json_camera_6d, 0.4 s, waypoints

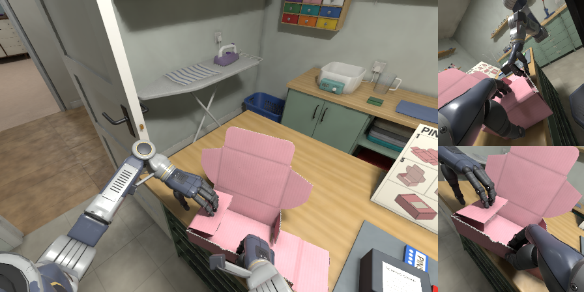R 55 302 551, -29 63 72, 35 -63 69, 0, tips 15 40 124, 21 53 124, 4 52 125, -13 51 121, -28 49 109. L -63 194 630, 36 81 47, -83 5 56, 85, tips 15 2 124, 21 -97 125, 4 -99 125, -13 -96 122, -28 -97 106. Base. Head 14 40. Camera 1489, 0 -76 -65
{"right": {"position": [0.055, 0.302, 0.551], "rotation": [-0.892, -0.451, 0.042, 0.352, -0.630, 0.692], "gripper": 0.000, "thumb": [0.015, 0.040, 0.124], "index": [0.021, 0.053, 0.124], "middle": [0.004, 0.052, 0.125], "ring": [-0.013, 0.051, 0.121], "little": [-0.028, 0.049, 0.109]}, "left": {"position": [-0.063, 0.194, 0.630], "rotation": [-0.425, 0.590, -0.686, -0.830, 0.048, 0.556], "gripper": 0.085, "thumb": [0.015, 0.002, 0.124], "index": [0.021, -0.097, 0.125], "middle": [0.004, -0.099, 0.125], "ring": [-0.013, -0.096, 0.122], "little": [-0.028, -0.097, 0.106]}, "base": [0.000, 0.000, 0.000], "head": [0.244, 0.702]}

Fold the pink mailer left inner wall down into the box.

{"right": {"position": [0.054, 0.306, 0.554], "rotation": [-0.890, -0.453, 0.050, 0.356, -0.623, 0.696], "gripper": 0.000, "thumb": [0.017, 0.072, 0.107], "index": [0.019, 0.035, 0.115], "middle": [0.005, 0.043, 0.121], "ring": [-0.011, 0.046, 0.119], "little": [-0.027, 0.048, 0.108]}, "left": {"position": [-0.061, 0.194, 0.631], "rotation": [-0.422, 0.591, -0.687, -0.834, 0.043, 0.550], "gripper": 0.082, "thumb": [0.015, 0.002, 0.124], "index": [0.021, -0.096, 0.125], "middle": [0.003, -0.093, 0.126], "ring": [-0.013, -0.097, 0.122], "little": [-0.028, -0.097, 0.106]}, "base": [0.000, 0.000, 0.000], "head": [0.244, 0.702]}
